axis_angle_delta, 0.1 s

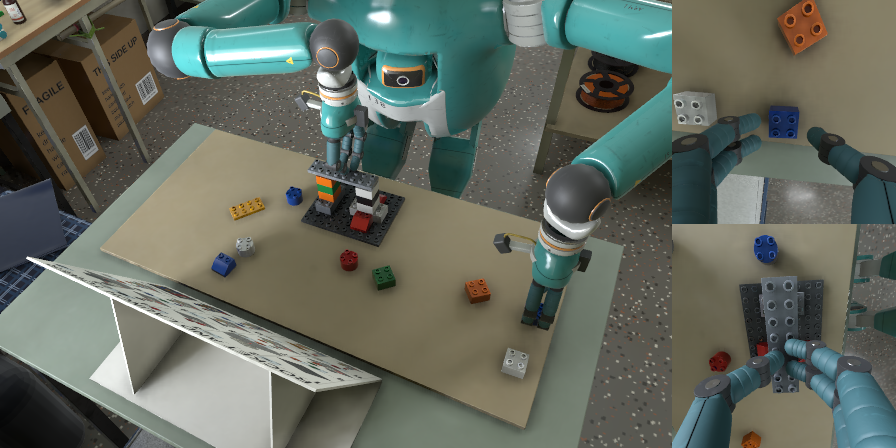R 403 -8 124, 0 0 -100, -100 7 0, 0, tips 0 -9 144, 12 9 145, -12 9 145. L 525 355 52, 0 0 -100, -100 0 0, 43, tips 0 31 145, 12 -30 147, -12 -29 147. Base. Camera 1056 305 784, -59 -31 -75, -38 92 -8

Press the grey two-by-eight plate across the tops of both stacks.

right position: 0.0 0.0 -0.6; gripper: 0.2; thumb: 0.0 -0.1 0.1; index: 0.0 0.0 0.0; middle: 0.0 -0.1 0.0
left gripper: 4.3; thumb: 0.0 0.0 0.0; index: 0.0 0.1 0.0; middle: 0.0 0.0 0.0
base: 0.0 0.0 0.0
